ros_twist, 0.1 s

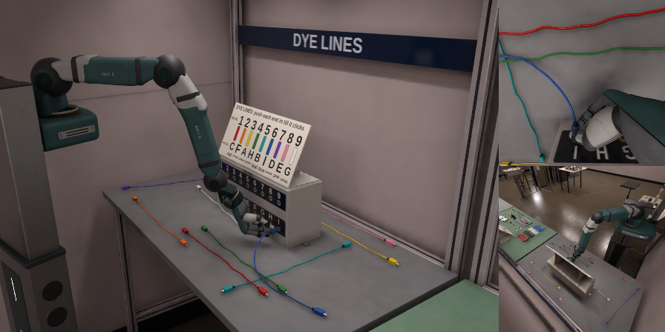R 450 -502 55, 50 -83 -24, 3 29 -96, 1, tips 18 35 124, 16 57 125, 6 45 62. Base. Camera -563 -1334 737, 70 63 -34, 67 -74 -1

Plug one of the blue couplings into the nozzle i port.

twist: {linear: {x: 0.008, y: -0.005, z: -0.001}, angular: {x: 0.00, y: 0.00, z: 0.00}}
gripper: {position: 0.000}
thumb: {thumb_x: 0.000, thumb_y: 0.000, thumb_z: 0.000}
index: {index_x: 0.000, index_y: 0.000, index_z: 0.000}
middle: {middle_x: 0.000, middle_y: 0.000, middle_z: 0.000}
cmd_vel: {linear: {x: 0.000, y: 0.000}, angular: {z: 0.00}}
